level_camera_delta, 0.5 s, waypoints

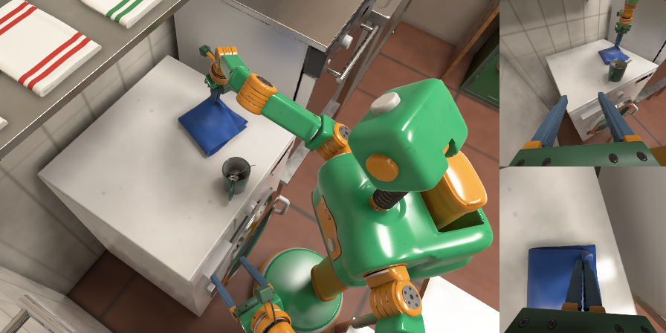R -36 921 750, -14 97 20, 82 0 57, 3. L 22 782 172, -46 53 71, 84 1 54, 60. Camera 1837, 7 88 48, 100 -8 0

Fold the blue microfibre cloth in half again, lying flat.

R494519520501479501498 L500500501
